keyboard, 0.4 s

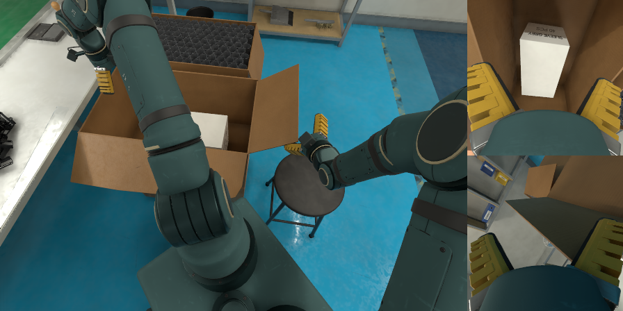R 212 573 396, -19 41 89, -64 64 -42, 86. L -388 542 586, 10 99 -2, 15 0 99, 87. Camera 1388, 0 88 48, 100 0 0

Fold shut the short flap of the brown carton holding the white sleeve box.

R> a63 r44 w21 i3 q5 l3
